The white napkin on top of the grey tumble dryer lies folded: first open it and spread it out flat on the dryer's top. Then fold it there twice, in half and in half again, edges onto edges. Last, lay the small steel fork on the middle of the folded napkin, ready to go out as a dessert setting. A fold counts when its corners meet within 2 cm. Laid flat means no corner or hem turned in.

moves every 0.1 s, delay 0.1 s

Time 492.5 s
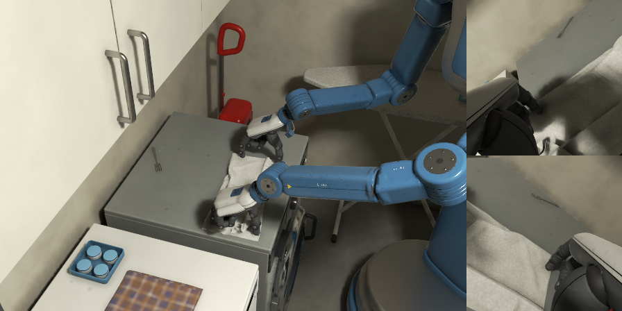C541 R527799599500600501405500530080t522498676i522637677m509562606r486557594l470555585e655752645 L504799518500600500595500470086t521506677i521361678m509438605r486443593l469443581e625696462

Ri499496501 L500499501
R501500500i500492501 L499499501t500502500l500501502
R501501500i500492501 L499499500t500501500i500501500
Ri500494501 L500499500t500499501i500502501
Ri500495501 L501500500t500494501i500505501r500500499
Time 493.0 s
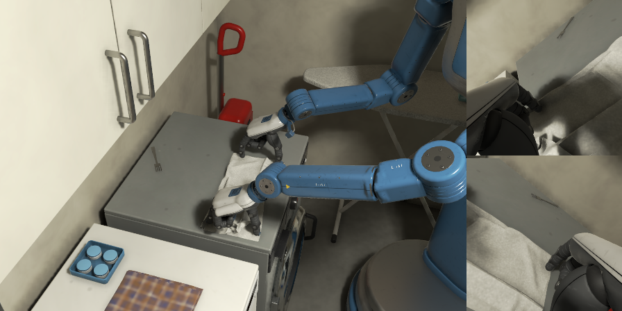C541 R527799599499600501405499530077t521500677i521635677m509562606r486557594l470555585e655751645 L503800518500600500595500470093t521512676i521356677m509438605r486443594l469444584e624696465

Ri500495501 Lt500489502i500509502m500500497r500499496l501500498
Lt500485503i500513503m500501495r500500496l501499496
Lt500485502i500513502r500500496
Lt501491501i501508501m500500495r500500496l501499496
Lm500500495r500500496l501499497
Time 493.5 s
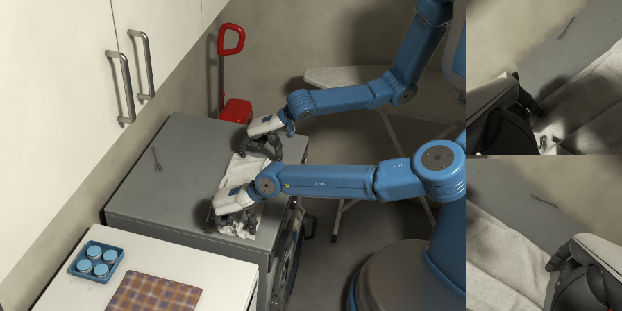C541 R527799599499600501405499530075t521500677i521632678m509562606r486557594l470555585e655751645 L503799518500600500595500470075t521499678i521368680m509439600r486443590l470444581e624696465

Lt501498500i501500500m500500496r500499496l501499497
Lt500501500i500498500m500500496r500499496l500499497
Ri501497500 Lt500502499i500496499m500499496r499499496l500499497
Rt500501500 Lt500503499i500496499m500499498r499498498l500500499
Lt501503499i500496499m500499502r499499501l500501501
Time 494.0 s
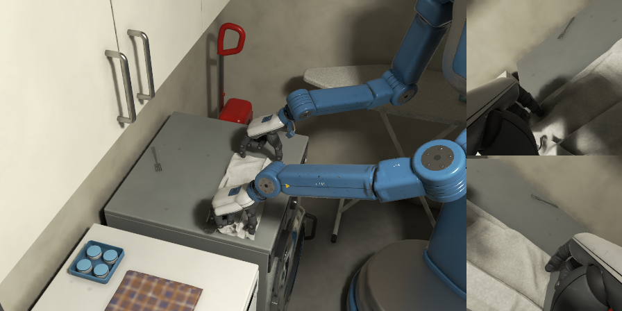C541 R527799599499600501405499530075t521500677i521632678m509562606r486557594l470555585e655751645 L503799518500600500595500470073t521498678i521369680m509438593r486442583l470442575e624696465

Li500499500m500500504r500500503l501501502
Li500499499m500500504r500501503l501501503
Lm500501504r500500503l501501503
Lm500500504r500500503l500501503
Ri500498501 Lm500500504r500500503l500501503
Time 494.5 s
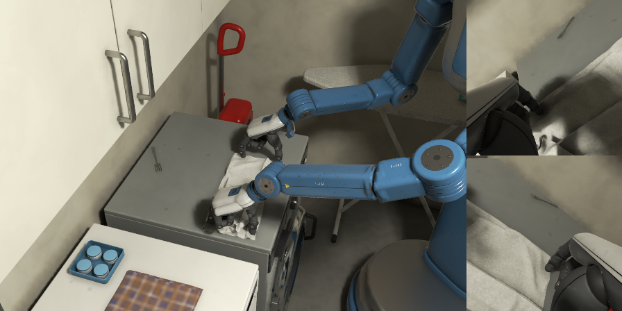C541 R527799599499600501405499530075t521501677i521631678m509562606r486557594l470555585e655752645 L503799518500600500595500470078t521501677i521365678m509438598r486442587l470443579e624696465

Li500501500r500501503
Lm500500502l501500502
R502497499 L502496499m500500502r500500502
R502488500499500498500i501499500 L502486499
R502477500 L504475498l500500501
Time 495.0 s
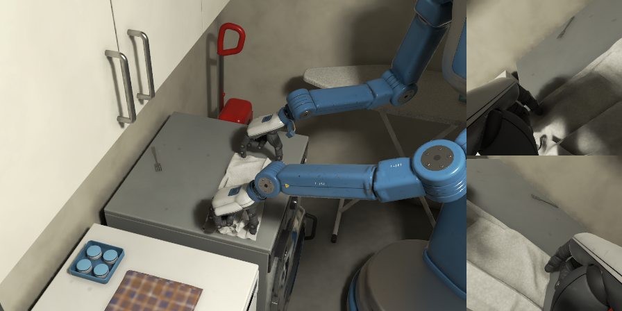C541 R527798599499600501405499530074t521501677i521630679m509562606r486557594l470555585e655752645 L503799518500600500595500470078t522501677i521366678m509438603r486442591l470444582e624696465

R504468500499500499500i500502500 L508468495t500504500i500497500m500500503r500500502l500500502
R506469500 L513466489t500506500i500495500
R506478500 L519466481r500501502e509484465
R507482501 L525470475i500498500e513484461
R510476503 L528474470e518486459
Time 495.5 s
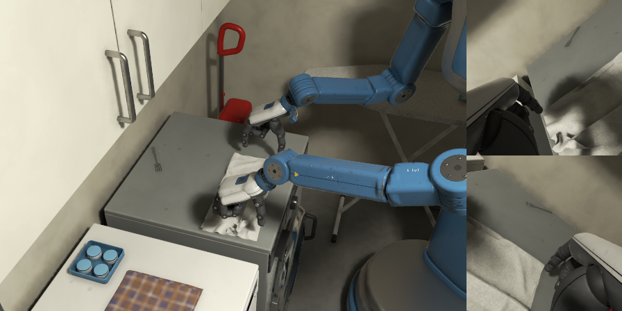C541 R529785599500600499405501530074t521501677i522632679m509562606r486557594l470555585e654751646 L508782512498600499595502470086t522507677i521361678m509438606r486443594l470444584e628690449

R512474504 L530480469e520489462
R509482503 L528484470e520491467
R505491501 L525489473e519492473
R503496501 L522492476e516493478
R502496501 L518493480
